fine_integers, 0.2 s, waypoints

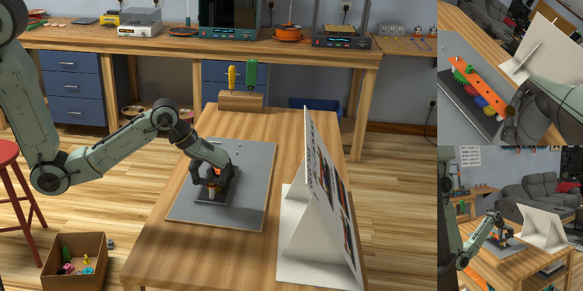R 518 -202 70, -1 1 -100, 86 -52 -1, 11, tips 21 35 129, 24 75 130, 8 54 84, -13 50 75. Base. Camera -8 -1076 740, 47 75 -47, 85 -52 1
51842,-20239,6993,-27253,-15405,17,1065,2129,3496,12938,2371,7511,13034,830,5430,8446,-1335,4967,7518,0,0,0

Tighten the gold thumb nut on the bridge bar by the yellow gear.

51970,-20146,7024,-27259,-15398,56,1508,2084,3247,12826,2530,7918,13028,831,5430,8369,-1334,4966,7529,-23,1,4
